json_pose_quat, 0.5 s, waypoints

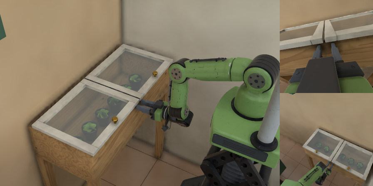R 501 -22 780, 100 1 -9, 1 -100 0, 34. Camera -37 1013 1838, 36 -68 -64, -88 -48 2
{"arm": {"position": [0.501, -0.022, 0.780], "rotation": [0.001, -0.739, -0.004, -0.674], "gripper": 0.034}}

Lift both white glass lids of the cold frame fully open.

{"arm": {"position": [0.503, -0.023, 0.785], "rotation": [0.000, -0.739, -0.004, -0.674]}}
